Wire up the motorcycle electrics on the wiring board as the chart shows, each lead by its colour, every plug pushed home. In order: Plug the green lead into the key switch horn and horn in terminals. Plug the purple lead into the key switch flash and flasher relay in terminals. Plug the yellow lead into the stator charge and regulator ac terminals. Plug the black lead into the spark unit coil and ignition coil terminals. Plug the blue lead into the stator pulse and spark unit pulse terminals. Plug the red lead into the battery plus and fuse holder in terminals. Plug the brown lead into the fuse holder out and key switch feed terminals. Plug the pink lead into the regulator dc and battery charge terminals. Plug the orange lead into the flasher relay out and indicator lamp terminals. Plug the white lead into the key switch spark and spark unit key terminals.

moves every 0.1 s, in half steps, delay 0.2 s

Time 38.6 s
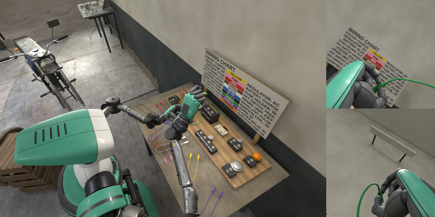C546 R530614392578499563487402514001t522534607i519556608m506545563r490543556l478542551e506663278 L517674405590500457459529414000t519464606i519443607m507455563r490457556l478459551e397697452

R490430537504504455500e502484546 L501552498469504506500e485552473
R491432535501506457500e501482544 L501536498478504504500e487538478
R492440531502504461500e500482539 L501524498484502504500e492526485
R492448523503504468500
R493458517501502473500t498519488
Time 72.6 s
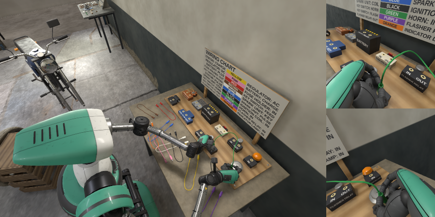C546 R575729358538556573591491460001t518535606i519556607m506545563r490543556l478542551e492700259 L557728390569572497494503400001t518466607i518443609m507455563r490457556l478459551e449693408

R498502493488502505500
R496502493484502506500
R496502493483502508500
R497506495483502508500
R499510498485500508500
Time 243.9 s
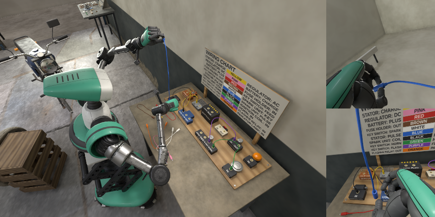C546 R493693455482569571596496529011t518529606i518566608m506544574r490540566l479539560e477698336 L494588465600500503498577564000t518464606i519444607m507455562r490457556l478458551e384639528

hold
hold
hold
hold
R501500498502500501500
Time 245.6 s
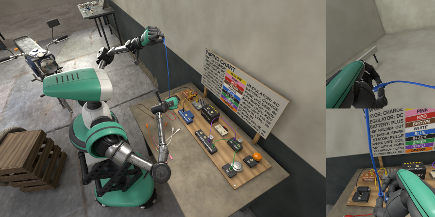C546 R493692458482567572596495529004t518533606i518561608m507544574r490540566l479539560e477699339 L494588465600500503498577564000t518464606i519444607m507455562r490457556l478458551e384639528

Rt500502498i500497498r500500499l500500499
Rt501509494i501491493m500500497r500500497l500500497
Rt502516490i503485489
R498500499t502517490i503484489m500500497r500500497l501500497
Rt502518490i504482489m500500497r500500497
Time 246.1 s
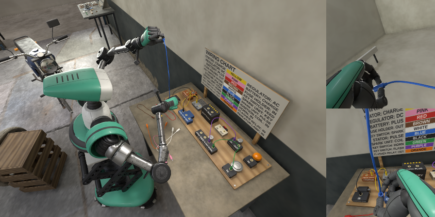C546 R493692458482567572596495528001t518534605i518557608m507544572r490540564l479539557e477699339 L494588465600500503498577564000t518464606i519444607m507455562r490457556l478458551e384639528

Rt502518490m500500497r500500497l501501498
Ri503482488m500500497r500500497l500500498
Rm500500497r500500497l500500498
hold
Rm500500497r500501498l500501498
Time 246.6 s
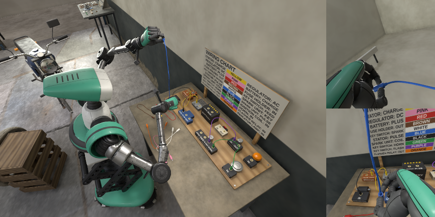C546 R493692458482567572596495528001t517534606i519557609m507544568r490540560l479540554e477699339 L494588465600500503498577564000t518464606i519444607m507455562r490457556l478458551e384639528

hold
R501498498 L500500500
R501490498501500496500m500501498r500501499l500501499 L498508501495502503500
R501482496501502490500 L498518501488504505500
R504470493501504482500 L497530505481504509500
R505460491500504477500r499501499 L496540507474506512500
R505450489500504471500 L494552507467510516500e494536515
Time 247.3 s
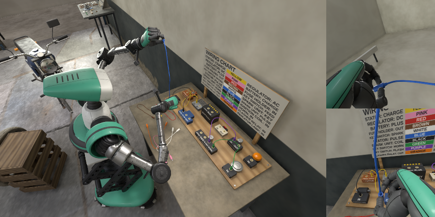C546 R493691458484567573596492528001t517534606i519557609m507545563r490541557l478542552e477699339 L493589465600502502498579562000t518464606i519444607m507455562r490457556l478458551e384640529

R508442488499506465500 L494562507460512518500
R509434484501508459500 L493570511455512521500
R511430482501508457500e510472494 L494578513453512522500
R511430482499508456500 L492580512453514522500
R512430485500508454500 L493580511453514522500
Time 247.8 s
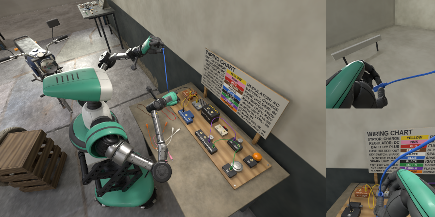C546 R496676454509568573590463523001t517534606i519557609m507545563r490542556l478542551e480693338 L492606467598516489488594532000t518464606i519444607m507455562r490457556l478458551e382654533

R512430485500508454500 L493580511453514522500
R513430483499508456500 L494580509453514522500e482548505
R510430484501508457500 L493578504452514524500
R508428486502508455500 L494576500452514524500
R506430487502508455500 L499578498452512524500t502486494i504517485
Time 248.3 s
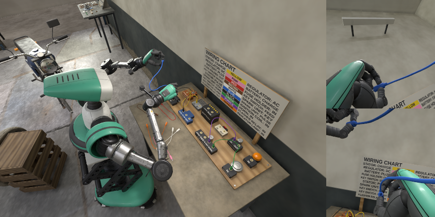C546 R501658450539558571571431517001t517534606i519557609m507545563r490542556l478542551e481688337 L490627469591525468471595493000t518464606i519444607m507455562r490457556l478458551e378668536

R505430489500508454500e503480495 L503580495453512522500
R504432493499508456500 L505582489451514522500
R505432495499508456500 L504582485451514522500
R502432501502506455500 L505582481453514522500e503552488
R501430504502508455500 L508580477453514522500e504550486
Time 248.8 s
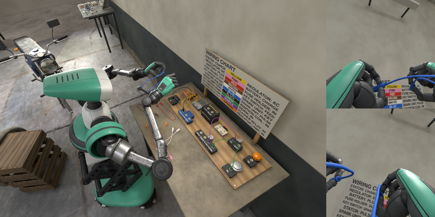C546 R503641447561540568543411513001t517534606i519557609m507545563r490542556l478542551e482684337 L489645467582525449453580462000t518465606i519444606m507455562r490457556l478458551e377679535

R500430508502508455500 L507582473452514524500
R499430510500508454500 L507580473452514524500
R497432512500506454500 L507580473452514524500
R496432514501508457500e511486520 L507576473453514522500
R496432514501508457500 L507574475455512521500
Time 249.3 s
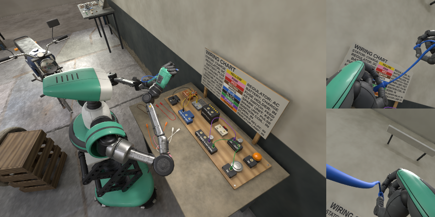C546 R504623448576512563507401512001t517534606i519557609m507545563r490542556l478542551e484681341 L491665461571514431434547442000t519465606i519444606m507455562r490457556l478458551e378694531

R496430514500508454500 L504570478459510520500e491566464
R494430513500506454500 L505558483466510518500e488562461
R495432511502506455500 L504548486472508513500e489554464
R497436512501506459500t503518490i504481486r500501499 L503534488479506509500
R499442512500506463500 L503524490486504507500
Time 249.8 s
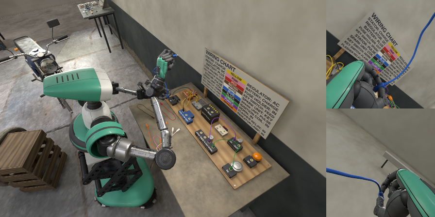C546 R503602452579479557466407513001t517534606i519557609m507545563r490542556l478542551e487677348 L492684454561496421421508439000t519465606i519444606m507455562r490457556l478458551e376713521

R497448510501504467500 L502510494493502504500
R498458508501504473500
R498470506501502480500e502494515 L498500499500500500500
R499478504500502485500e502494509
hold
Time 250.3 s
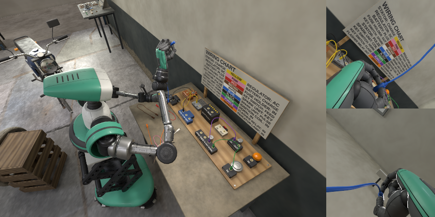C546 R502589454573458554443419514002t518534606i519557608m507545563r490543556l478542551e488676353 L493688453560491420420499440000t519465606i519444606m507455562r490457556l478458551e376715519

hold
hold
hold
Lt501488495i503514490
L500500500t500495498i501506496
Lt500501500i500499500
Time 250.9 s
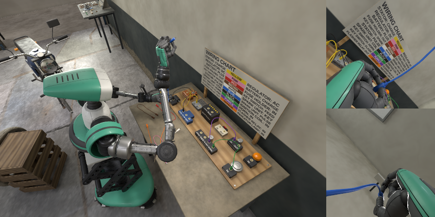C546 R502586455570453553438423515002t518534606i519557608m507545563r490543556l478542551e488675354 L492688453560491420420500440001t519465606i519444606m507455562r490457556l478458551e375715519

Lt500501500
Lt500502500i500498500
Lt500503501i500498500
Lt500505500i499494500m500500501r500501501l500500501
Lt499506499i499492500m500501505r500503503l500501504
